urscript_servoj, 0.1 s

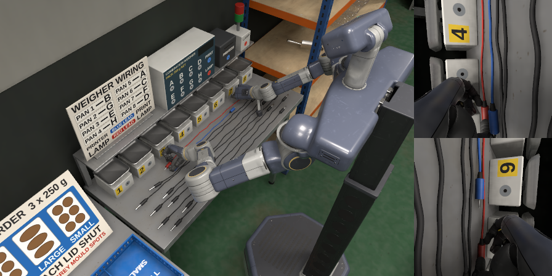R joints 52 64 -118 79 -4 -42 40, 598 -311 6, 38 -60 -71, 85 53 0, 13, tips 17 27 107, 18 67 108, 6 44 74, -10 40 67, -22 39 60. L joints 43 66 -120 79 -1 -50 45, 600 262 7, 37 60 -71, -85 52 0, 14, tips 17 -27 107, 18 -67 108, 6 -44 74, -10 -40 66, -22 -39 60. Torso joints 589. Base. Camera -145 917 1236, 42 -53 -74, -79 -62 -1
servoj([0.9108, 1.1198, -2.0609, 1.3717, -0.0773, -0.7411, 0.7011]) # right
rq_move(221) # right
set_thumb([0.017, 0.027, 0.107]) # right
set_index([0.018, 0.067, 0.108]) # right
set_middle([0.006, 0.044, 0.074]) # right
set_ring([-0.010, 0.040, 0.067]) # right
set_little([-0.022, 0.039, 0.060]) # right
servoj([0.7493, 1.1523, -2.0894, 1.3752, -0.0166, -0.8670, 0.7929]) # left
rq_move(219) # left
set_thumb([0.017, -0.027, 0.107]) # left
set_index([0.018, -0.067, 0.108]) # left
set_middle([0.006, -0.044, 0.074]) # left
set_ring([-0.010, -0.040, 0.066]) # left
set_little([-0.022, -0.039, 0.060]) # left
set_torso([0.589])
set_base([0.000, 0.000, 0.0000])

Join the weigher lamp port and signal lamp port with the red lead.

servoj([0.8521, 1.0879, -2.0104, 1.3348, -0.0408, -0.8525, 0.7130]) # right
rq_move(224) # right
set_thumb([0.017, 0.028, 0.107]) # right
set_index([0.018, 0.066, 0.108]) # right
set_ring([-0.010, 0.040, 0.066]) # right
set_little([-0.021, 0.039, 0.060]) # right
servoj([0.6925, 1.1150, -2.0353, 1.3341, 0.0175, -0.9836, 0.8109]) # left
rq_move(228) # left
set_thumb([0.017, -0.028, 0.106]) # left
set_index([0.018, -0.065, 0.107]) # left
set_little([-0.021, -0.039, 0.059]) # left
set_base([0.000, 0.000, -0.0002])
